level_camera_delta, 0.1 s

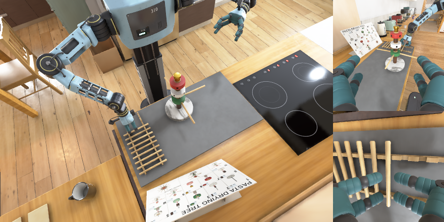R -280 886 377, 12 97 -23, -45 26 86, 16, tips 19 -16 109, 19 16 109, -19 16 109, -19 -16 109. L 249 592 757, -60 27 -76, -78 4 62, 100, tips 19 58 131, 19 -58 131, -19 -58 131, -19 58 131. Base. Camera 939, -8 88 47, 100 9 0

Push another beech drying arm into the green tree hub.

R501504499500500500501i500500500m500500500r500500500 L500500500500500500501t500500500i500500500m500500500r500500500 B500500500
